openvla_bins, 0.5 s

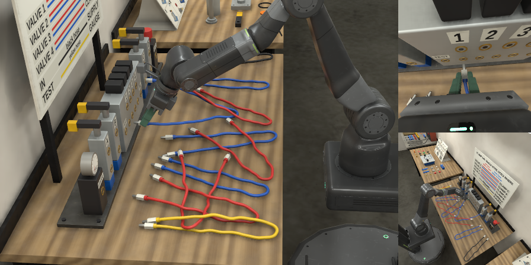R -157 -37 1807, -49 69 53, 11 -55 83, 15. Base. Camera 1025, -5 -84 -54

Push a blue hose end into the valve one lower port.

127 128 128 128 128 128 0 128 128 128
